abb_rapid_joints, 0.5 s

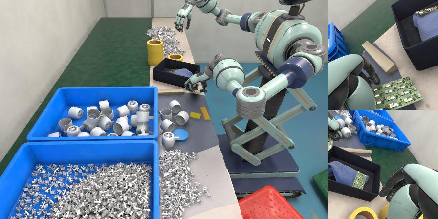R joints 59 67 -26 107 96 -90 -11, 488 -346 235, -1 0 -100, 70 71 0, 46, tips 15 16 124, 21 77 125, 4 77 126, -12 77 122. L joints 77 38 -88 129 41 -85 81, 459 63 35, -1 -1 -100, -98 19 1, 29, tips 17 -17 107, 16 -78 108, 6 -44 67, -10 -41 58. Torso joints 259. Camera 658 1001 671, -3 -78 -62, -100 3 1
T_ROB_R: MoveAbsJ [59.5,67.1,-26.4,106.6,95.9,-90.0,-10.6], vmax, fine, tool0;
T_ROB_R: g_MoveTo 45.5;
T_ROB_R: Set_thumb [15.1,16.4,124.3];
T_ROB_R: Set_index [21.1,76.7,125.5];
T_ROB_R: Set_middle [3.7,77.2,125.6];
T_ROB_R: Set_ring [-12.4,77.4,121.6];
T_ROB_L: MoveAbsJ [76.7,37.7,-88.2,129.0,41.2,-85.1,81.5], vmax, fine, tool0;
T_ROB_L: g_MoveTo 28.5;
T_ROB_L: Set_thumb [16.5,-17.4,107.2];
T_ROB_L: Set_index [16.0,-78.0,108.1];
T_ROB_L: Set_middle [6.4,-43.8,66.5];
T_ROB_L: Set_ring [-10.4,-41.4,58.3];
Set_torso [259.5];

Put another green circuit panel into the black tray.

T_ROB_R: MoveAbsJ [59.4,67.2,-26.4,106.7,95.9,-90.0,-10.6], vmax, fine, tool0;
T_ROB_R: g_MoveTo 45.8;
T_ROB_R: Set_thumb [15.0,16.0,124.5];
T_ROB_R: Set_index [21.1,77.4,125.6];
T_ROB_R: Set_middle [4.2,77.7,125.1];
T_ROB_R: Set_ring [-12.4,77.5,121.4];
T_ROB_L: MoveAbsJ [80.0,39.6,-85.9,129.4,47.1,-81.8,78.6], vmax, fine, tool0;
T_ROB_L: g_MoveTo 13.8;
T_ROB_L: Set_thumb [16.3,-23.8,105.3];
T_ROB_L: Set_index [16.9,-69.5,106.1];
T_ROB_L: Set_middle [6.5,-44.8,63.0];
T_ROB_L: Set_ring [-10.4,-43.3,55.5];
